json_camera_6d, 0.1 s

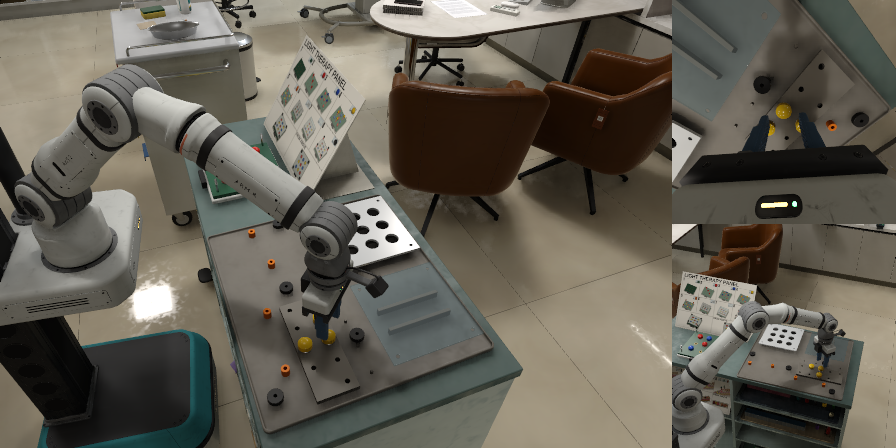R -14 176 871, -1 75 66, -39 61 -69, 42. Base. Camera 781, 1 -75 -66
{"arm": {"position": [-0.014, 0.176, 0.871], "rotation": [0.919, 0.269, -0.287, -0.393, 0.606, -0.692], "gripper": 0.042}, "base": [0.000, 0.000, 0.000]}

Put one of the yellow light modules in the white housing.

{"arm": {"position": [-0.013, 0.183, 0.877], "rotation": [0.919, 0.268, -0.288, -0.393, 0.605, -0.692], "gripper": 0.042}, "base": [0.000, 0.000, 0.000]}
